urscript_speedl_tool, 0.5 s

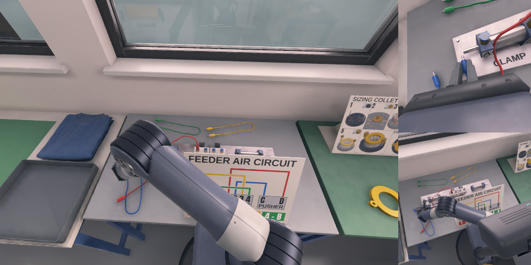R -267 747 454, 4 72 70, 100 2 -8, 13. Base. Camera 780, 0 78 63, 100 0 0

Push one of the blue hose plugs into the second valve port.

speedl(in_tool([0.039, 0.069, -0.178, -0.27, -0.69, 0.61]), a=5)
rq_move(255)
set_base([0.000, 0.000, 0.000])
